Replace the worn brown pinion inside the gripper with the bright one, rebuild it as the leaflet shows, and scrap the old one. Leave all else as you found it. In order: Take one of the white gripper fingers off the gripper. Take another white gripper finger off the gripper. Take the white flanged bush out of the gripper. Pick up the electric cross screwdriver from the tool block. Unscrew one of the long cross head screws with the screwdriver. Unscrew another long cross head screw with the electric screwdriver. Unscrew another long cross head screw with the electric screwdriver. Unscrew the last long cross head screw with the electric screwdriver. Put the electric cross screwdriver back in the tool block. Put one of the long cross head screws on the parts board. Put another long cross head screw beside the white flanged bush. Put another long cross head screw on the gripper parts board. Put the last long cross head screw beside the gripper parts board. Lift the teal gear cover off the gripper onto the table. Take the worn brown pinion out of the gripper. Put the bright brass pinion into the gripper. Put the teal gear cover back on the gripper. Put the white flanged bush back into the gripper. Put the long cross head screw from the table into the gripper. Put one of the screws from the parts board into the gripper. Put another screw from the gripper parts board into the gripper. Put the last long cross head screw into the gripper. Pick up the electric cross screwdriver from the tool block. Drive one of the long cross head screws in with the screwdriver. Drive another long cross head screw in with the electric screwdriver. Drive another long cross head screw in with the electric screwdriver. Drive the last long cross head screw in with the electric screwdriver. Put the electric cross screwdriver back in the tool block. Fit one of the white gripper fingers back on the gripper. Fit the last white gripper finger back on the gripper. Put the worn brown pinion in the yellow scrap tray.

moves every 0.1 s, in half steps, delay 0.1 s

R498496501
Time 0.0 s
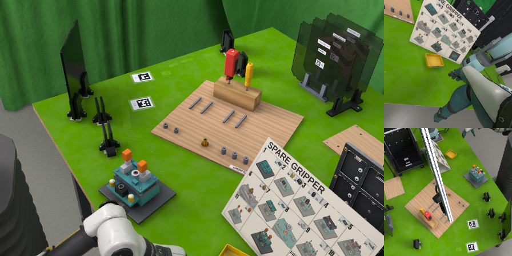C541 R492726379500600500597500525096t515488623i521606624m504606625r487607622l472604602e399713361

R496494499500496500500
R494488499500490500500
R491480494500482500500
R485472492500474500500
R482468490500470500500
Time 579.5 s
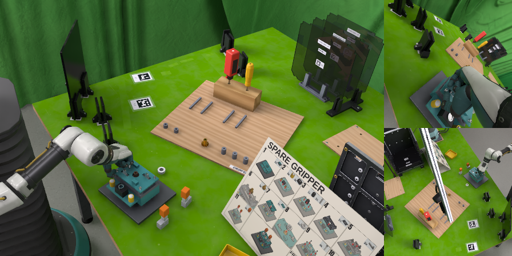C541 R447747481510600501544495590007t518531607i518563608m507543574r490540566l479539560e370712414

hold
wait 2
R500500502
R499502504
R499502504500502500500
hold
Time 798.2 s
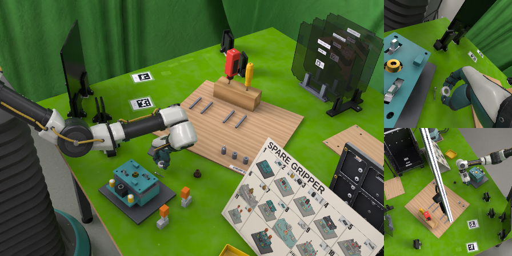C541 R481757502501600500441501581019t515529624i524563626m507562625r490543556l478542551e422699470

R485426490502498501500
R481434480502496501500
R473444464
R466460452499496502500
R462470446
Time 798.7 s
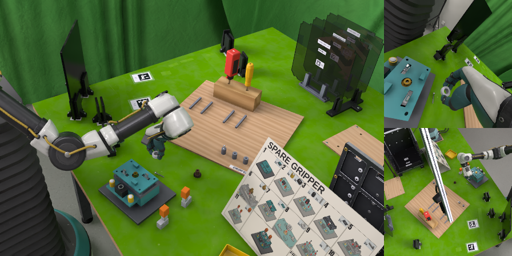C541 R476741497501600500439501579019t515529624i524563626m507562625r490543556l478542551e419699456

R458476444500496500500
R454480444
R450490444
R448502448
R460512463501500503500
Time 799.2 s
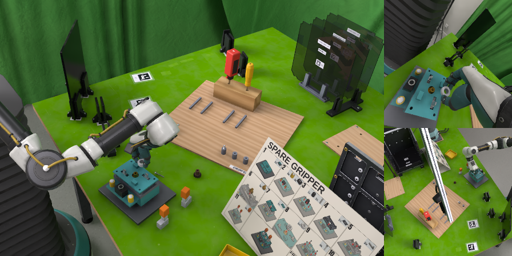C541 R465738482501600500437501578019t515529624i524563626m507562625r490543556l478542551e414692431

R478514480
R492508494
hold
hold
hold
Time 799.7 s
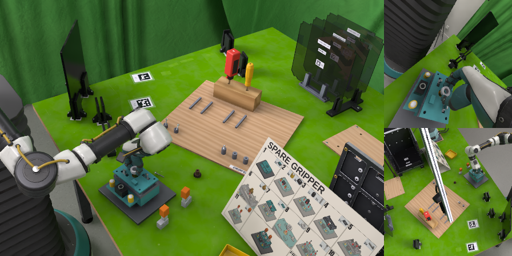C541 R462740478500600500437500578019t515529624i524563626m507562625r490543556l478542551e411686422

hold
R499498502
hold
R500498500
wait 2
R497498501
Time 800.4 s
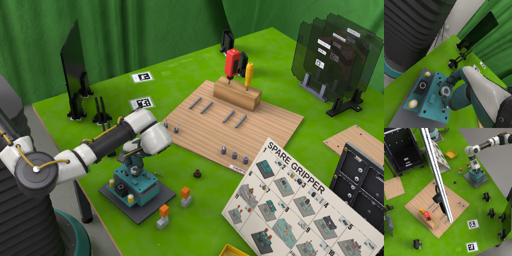C541 R462740478500600500437500578019t515529624i524563626m507562625r490543556l478542551e411687423

hold
R496500503
R498502504
hold
hold
R497498501
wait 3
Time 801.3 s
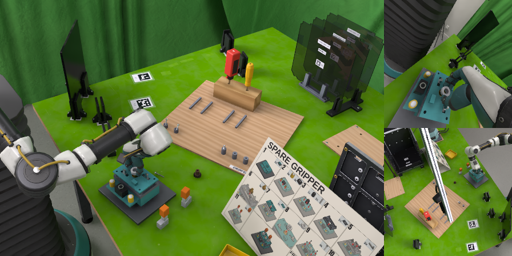C541 R462741478500600500437500578019t515529624i524563626m507562625r490543556l478542551e411688423

R498498499
R498500499
hold
R499502502
R499504502
R499504502
R499502502
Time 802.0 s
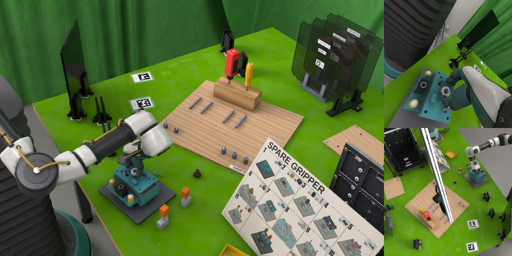C541 R462742478500600500437500578019t515529624i524563626m507562625r490543556l478542551e411689423

R497502501
R497504501
R497504501
R499502502
R499500502
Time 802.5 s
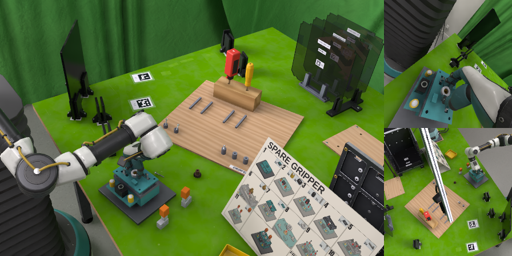C541 R462744478500600500437500578019t515529624i524563626m507562625r490543556l478542551e410690424

R497502501
R497496501
hold
R499498502
hold
hold
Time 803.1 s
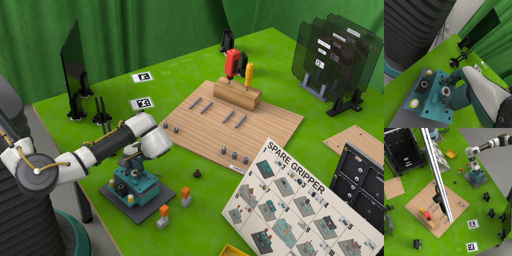C541 R462744478500600500437500578019t515529624i524563626m507562625r490543556l478542551e410690424

hold
Rt501507499i500495499m499498500
R497496501t500502500i500499500m500499500
Rt500499500i500502500m500501500
Rt500497500i499504500m501504500
Rt500494500i500508500m500507500r500499501l500500501
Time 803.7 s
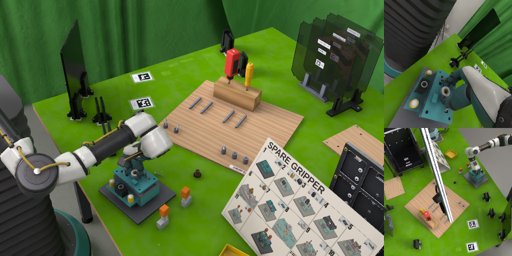C541 R462744478500600500437500578022t515527625i524565626m506563625r490543556l478542551e410690424

Rt500494500m500507500r500498504l500498504
Rt500497500i500504500l500499503
Rr500498506l501498505
Rt500501500i500499499r500500504l501500503
Rr500500504l500500503
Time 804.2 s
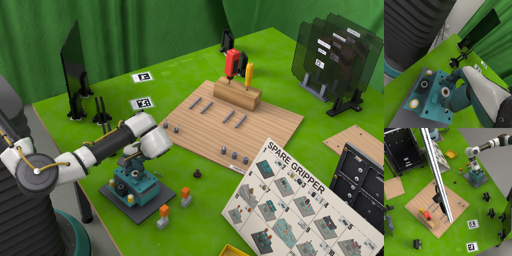C541 R462744478500600500437500578034t515522625i524571626m506571625r490541561l478540556e410690424

R497496501r500500502l500500502
R497492501r500499503
R497490501l501499502
hold
hold
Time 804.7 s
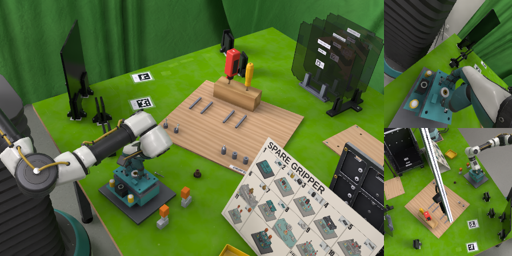C541 R462743478500600500437500578033t515523625i524570625m506571625r490540566l479539559e410689424

hold
R499486502
R501476503
R509472509500502500500
R518474518500504500500
R519480520500504500500
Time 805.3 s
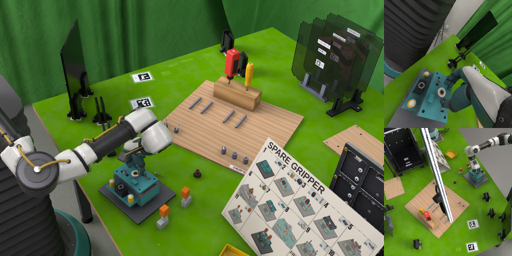C541 R463739479500600500438500578033t515523625i524570625m506571625r490540566l479539559e411688423

R515486519500504500500
R508492511
R500494504
R497496501
hold
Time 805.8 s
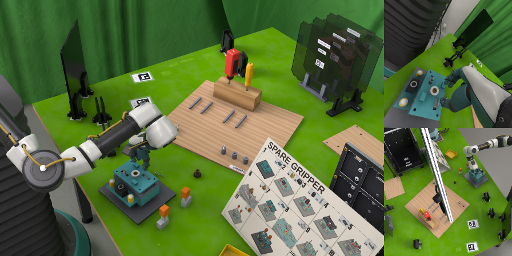C541 R466737482500600500440500580033t515523625i524570625m506571625r490540566l479539559e413690428

hold
Rt501499500i500502501m500499500
Rt500492501i498511502m499492496
Rt500480502i496523502m499476477
Rt500471499i496529499m499476462
Rt500474497i494523496m502485461
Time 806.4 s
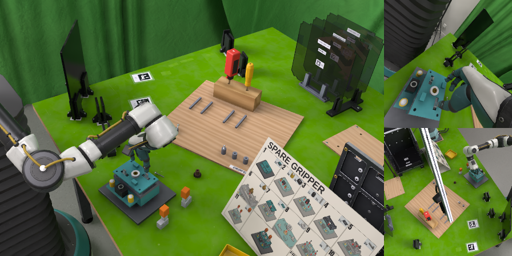C541 R466737482500600500440500580047t515509627i521588628m503552610r490540566l479539559e413690428

Ri495512497m501497475
Rm500499488
Rm500499494
hold
hold
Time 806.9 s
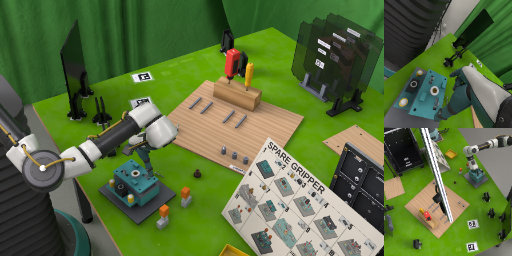C541 R466737482500600500440500580071t515488623i516605624m506544575r490540566l479539559e413690428

hold
R509502513500504500500t500511501i499488501
R523510531501508498500t500516500i499483498
R538518550501512498500t500515498i499485496
R544522560498514499500t500511492i501485483
R546532561498514499500t501512485i501488485
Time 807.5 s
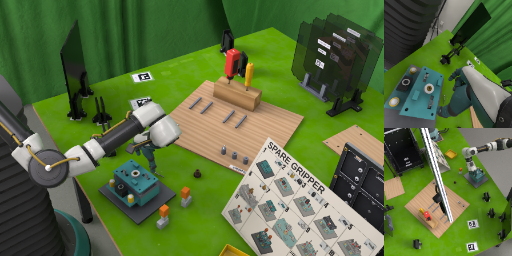C541 R470740487501600501444500583048t515503623i515588622m506544574r490540566l479539559e415695436

R540542555498512499500t501510485i502490489
R525560539498510499500t501511490i501490497
R514574525t501511496i501495500
R509582513501504498500t501506499i501495500
R508580511501504498500t501505500i500499500
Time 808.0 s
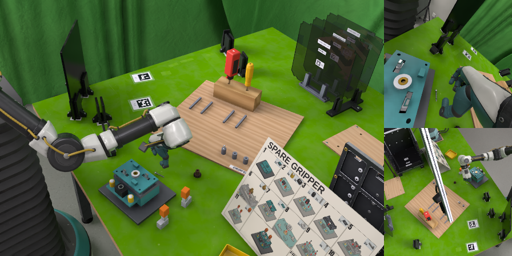C541 R479753499500600500452500588022t516520607i517570608m506544574r490540566l479539559e418702458

R504564506t499498499i500497499m500500499r500500499l500500499
R498542504t500499500i500497500m501500500r499500500l500500501
R496520500t500502500l500500501
Rr500500501l500500501
Rt500504500
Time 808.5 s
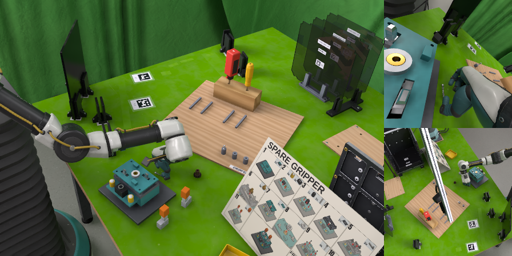C541 R480768500500600500453500588017t517523606i517567608m507543574r490540566l479539560e419702467

Rt500501499i500498499m499500499r500500499l500500499
R498496499t500502500i500499500m499500500r500501500
Rt500501499i500498499m500500499r500500499
Rt501500500i500500501m500500501r500500501
R495496497t500499500i500501500
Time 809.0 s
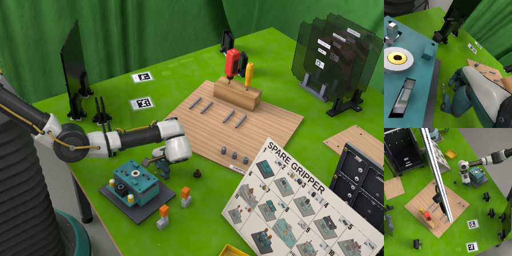C541 R481769500500600500453500589012t517528606i518565607m506543574r490540566l479539559e419702467

R492500494
R490502493i500502500
R494504495t500499500
R496502498
hold
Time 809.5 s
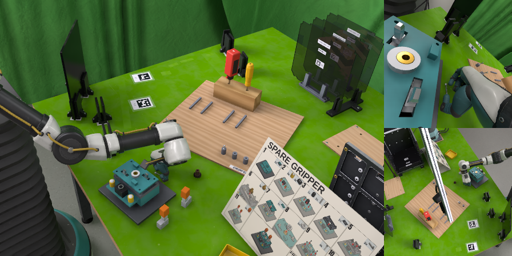C541 R480770499500600500454500589014t517526606i518567608m506543575r490540567l479539559e418703465

hold
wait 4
R496494500
hold
hold
hold
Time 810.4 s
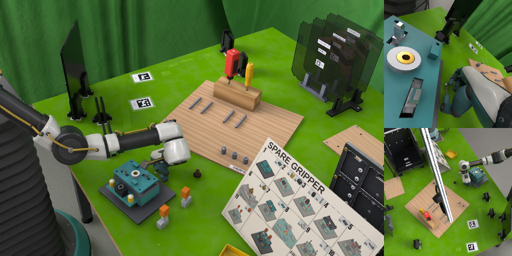C541 R479770499500600500453500589015t517526606i518567608m506543575r490540567l479539559e418703465

R498498499
R497500501
R497500501
R495502502
R496502500
R496504500
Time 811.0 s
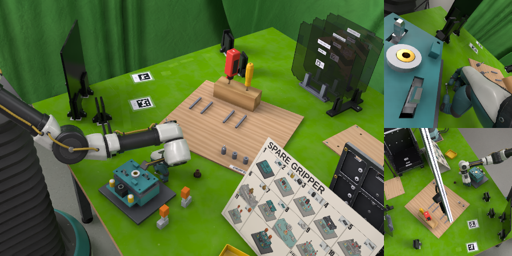C541 R479771499500600500453500589015t517526606i518568608m506543575r490540567l479539559e418703466

R497502501
R497500501
hold
R496498498
R496500500
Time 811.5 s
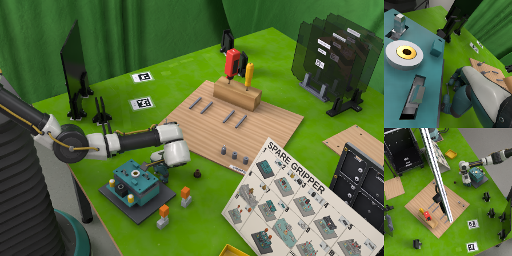C541 R479772499500600500453500589015t517526606i518568608m506543575r490540567l479539559e418702467

R496500500
R496500500
hold
R497496501i499501501
hold
Ri499502501
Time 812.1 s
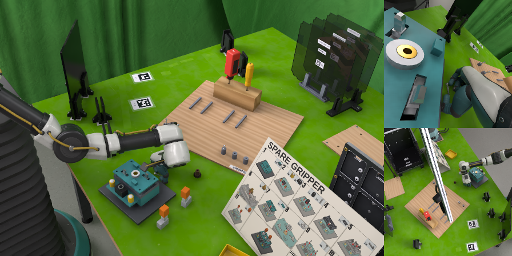C541 R479772499500600500454500589015t517526606i518567607m506543575r490540567l479539559e419702467

hold
hold
hold
Rt500505501i500496501
Rt500505500
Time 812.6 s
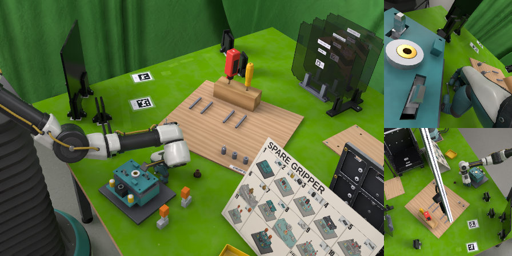C541 R479772499500600500453500589015t517526606i517568607m506543575r490540567l479539559e419702467

Ri500495500
R496498498i501495500
Ri501495500
Rt500501500i500495500
Rt500503500i500495500
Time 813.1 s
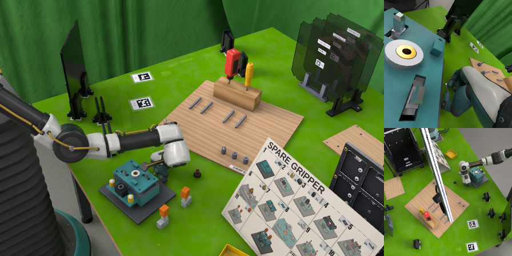C541 R479772499500600500453500589006t517531606i518560608m506543575r490540567l479539559e419702467

Rt500504500i500495500
Ri500495500
Rt500503500i500495500
Rt500503500i500496500
Rt500503500i500496500
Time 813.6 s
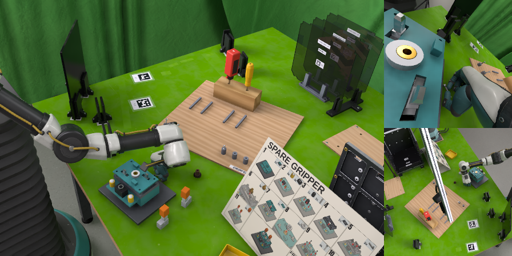C541 R479772499500600500454500589000t517536606i519554608m506543574r490540567l479539559e418702467

Rt500500499i500499499m500500499r500500499
Rt501502498i501498498m500500497r500500497l500501498
Rl501500497
Rt501503499i501497500m500500497r500500497l501501497
Ri500497500m500500497r500500497l501501498
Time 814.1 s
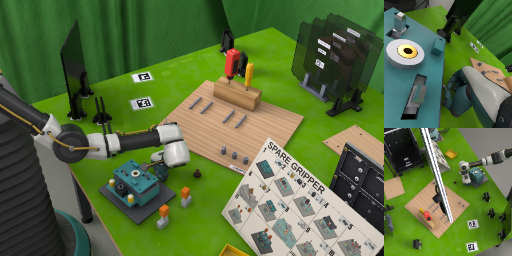C541 R479772499500600500454500589000t518537605i520552607m506543572r490540564l479539557e419702467

Rm500500497r500500497l500500498
Rt500503499m500500497r500500497l500500498
R497496501t500504499m500500497l500500498
R503494504r500501498
R511492510
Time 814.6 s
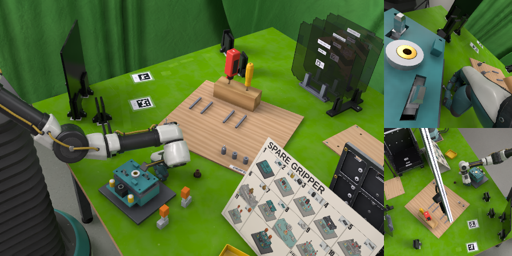C541 R479772499500600500454500589000t518537606i519551607m506544567r490540560l479540554e418702467

R519492516i500497499m500501499l500501499
R521494517
R514496513i501496498r500501499
R505498507
hold
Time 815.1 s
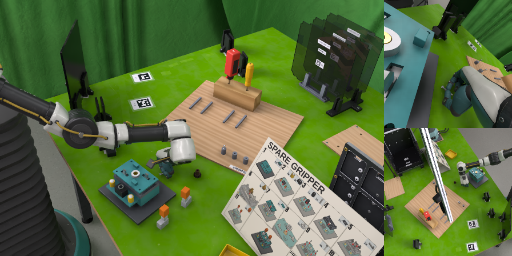C541 R484772502500600500454500589000t518537606i519551608m506544566r490541558l478541553e424696475

hold
hold
hold
hold
R493496501
hold
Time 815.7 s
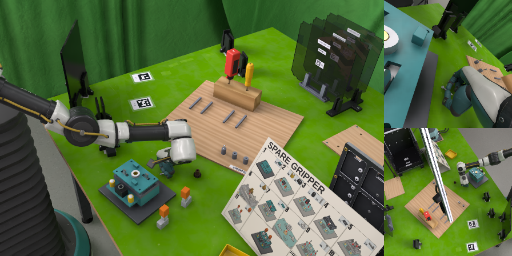C541 R484772502500600500453500589000t518537606i520551608m506544566r490542558l478541553e425695476

hold
hold
Ri500497499
Rt500501500i500499500
Rt500499500i500501500
Rt500496500i500503500
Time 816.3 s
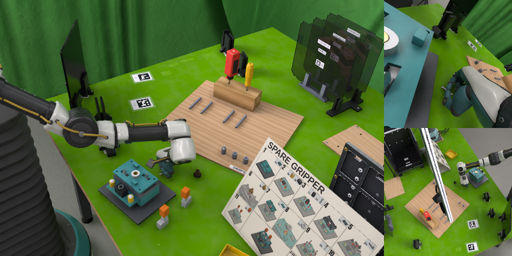C541 R484772502500600500453500589000t517537606i519551608m506544566r490542558l478541553e425695476

Rt500494501i500506500
Rt500491500i499512500m500499504r500499503l500498502
R496496500t500497500i498512500m500500506r500499504l500499504
Ri498510500m500500506
Ri499504500m500500504r500500504l500500502
